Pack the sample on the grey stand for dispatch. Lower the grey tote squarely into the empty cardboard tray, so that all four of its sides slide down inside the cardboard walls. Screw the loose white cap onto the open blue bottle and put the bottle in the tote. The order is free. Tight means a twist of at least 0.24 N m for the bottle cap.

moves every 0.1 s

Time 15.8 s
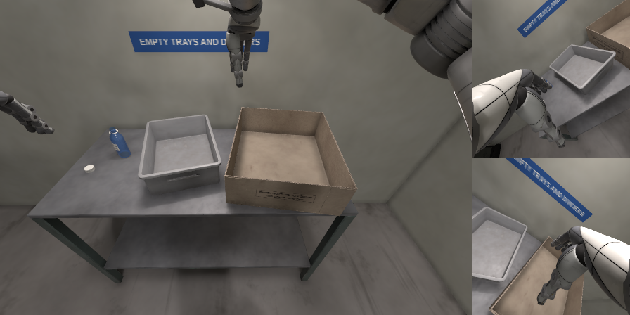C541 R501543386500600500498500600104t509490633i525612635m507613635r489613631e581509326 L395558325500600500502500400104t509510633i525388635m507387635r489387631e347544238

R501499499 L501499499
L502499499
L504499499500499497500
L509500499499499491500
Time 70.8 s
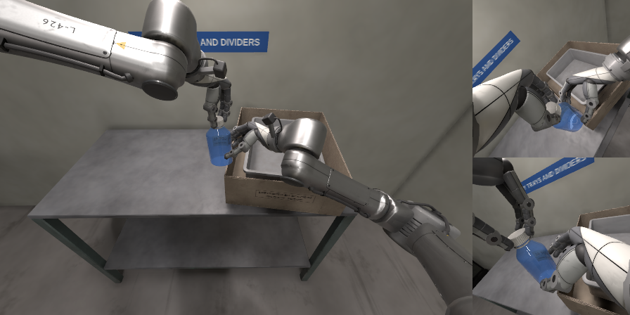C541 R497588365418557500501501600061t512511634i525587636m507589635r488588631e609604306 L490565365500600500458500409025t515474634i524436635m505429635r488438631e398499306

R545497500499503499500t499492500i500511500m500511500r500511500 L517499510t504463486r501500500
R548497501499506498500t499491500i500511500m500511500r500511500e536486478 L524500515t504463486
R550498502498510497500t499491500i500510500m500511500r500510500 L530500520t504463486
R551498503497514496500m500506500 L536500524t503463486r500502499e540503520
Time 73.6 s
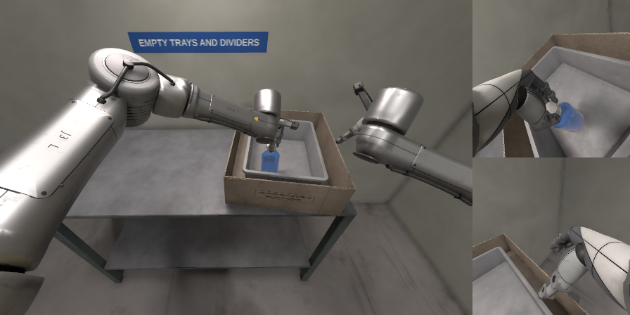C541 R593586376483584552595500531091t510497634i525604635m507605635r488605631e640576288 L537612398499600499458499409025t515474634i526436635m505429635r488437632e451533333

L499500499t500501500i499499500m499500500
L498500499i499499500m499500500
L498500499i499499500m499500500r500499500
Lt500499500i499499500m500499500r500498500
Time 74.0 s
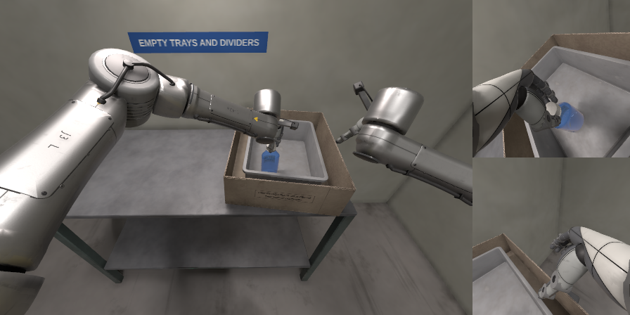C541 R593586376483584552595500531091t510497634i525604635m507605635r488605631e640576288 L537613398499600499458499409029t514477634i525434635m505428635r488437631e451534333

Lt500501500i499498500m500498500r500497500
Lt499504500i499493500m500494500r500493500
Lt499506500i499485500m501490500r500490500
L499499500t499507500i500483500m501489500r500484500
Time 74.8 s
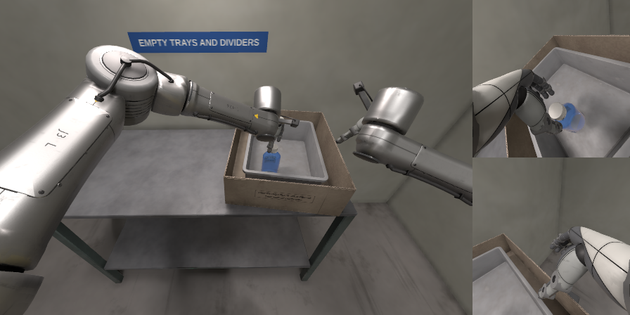C542 R593586376483584552595500531091t510497634i525604635m507605635r488605631e640576288 L537610398499600499458499409067t512491634i525408636m507407635r489410632e451532333

L500474496t499508500i500491500m500491500r500488500
L500467496m500495500e501481495
L499460496m500499500r500497500e500476493
L498459495e499477493
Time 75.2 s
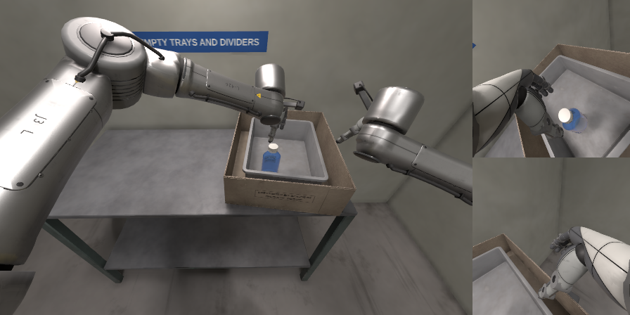C542 R593586376483584552595500531091t510497634i525604635m507605635r488605631e640575288 L537597397500600499458499409080t511497634i525401635m506400636r489401632e450523331

L499462495500500500500e500481494
L499469496e501486495
L499477496e502491496
L499487497e502496498
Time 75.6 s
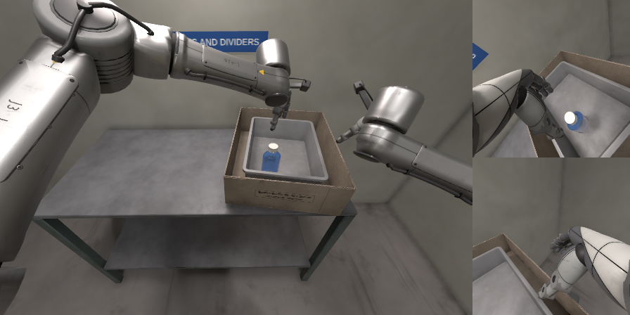C541 R593585376483584552595500531091t510497634i525604635m507605635r488605631e640575288 L537583395500600499458499409080t511497634i525401635m506401636r488400632e449515329

hold
L499498499
hold
hold
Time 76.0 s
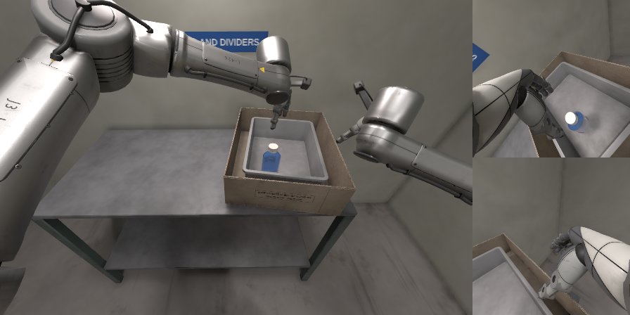C541 R593585376483584552595500531091t510497634i525604635m507605635r488605631e640575288 L537582395499600499458499409080t511497634i525401635m506401636r488400632e449515328

hold
hold
hold
hold
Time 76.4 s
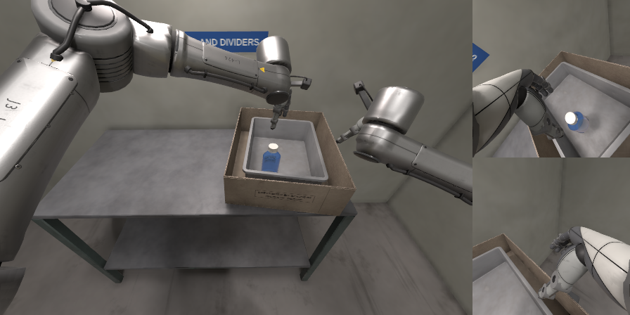C541 R593585376483584552595500531091t510497634i525604635m507605635r488605631e640575288 L537582395499600499458499409080t511497634i525401635m506401636r488400632e449515328

done
